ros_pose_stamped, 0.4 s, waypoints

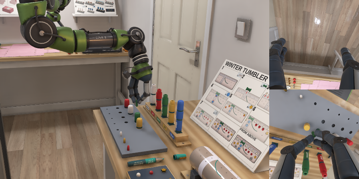R 463 -221 116, -7 9 -99, -37 92 11, 0, tips 0 -9 145, 12 9 147, -12 4 145. L 254 741 238, 0 0 -100, -100 0 0, 126, tips 0 75 145, 12 -74 147, -12 -74 147. Base. Camera 72 -1178 519, 34 88 -33, 93 -36 2
right_pose: {position: {x: 0.4630, y: -0.2206, z: 0.1164}, orientation: {x: 0.191, y: -0.980, z: -0.052, w: 0.027}}
right_gripper: {position: 0.0000}
right_thumb: {thumb_x: 0.0000, thumb_y: -0.0086, thumb_z: 0.1450}
right_index: {index_x: 0.0115, index_y: 0.0089, index_z: 0.1471}
right_middle: {middle_x: -0.0115, middle_y: 0.0043, middle_z: 0.1448}
left_pose: {position: {x: 0.2535, y: 0.7410, z: 0.2381}, orientation: {x: 0.707, y: -0.707, z: 0.000, w: 0.002}}
left_gripper: {position: 0.1261}
left_thumb: {thumb_x: 0.0000, thumb_y: 0.0752, thumb_z: 0.1454}
left_index: {index_x: 0.0115, index_y: -0.0741, index_z: 0.1465}
left_middle: {middle_x: -0.0115, middle_y: -0.0741, middle_z: 0.1465}
base: {forward: 0.0000, left: 0.0000, turn_left: 0.000}

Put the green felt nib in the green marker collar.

right_pose: {position: {x: 0.5535, y: -0.2137, z: 0.1628}, orientation: {x: 0.190, y: -0.978, z: -0.073, w: 0.053}}
right_thumb: {thumb_x: 0.0000, thumb_y: -0.0051, thumb_z: 0.1437}
right_index: {index_x: 0.0115, index_y: 0.0019, index_z: 0.1441}
right_middle: {middle_x: -0.0115, middle_y: 0.0049, middle_z: 0.1454}
left_pose: {position: {x: 0.2534, y: 0.7410, z: 0.2381}, orientation: {x: 0.707, y: -0.707, z: 0.000, w: 0.002}}
base: {forward: 0.0002, left: 0.0001, turn_left: 0.000}
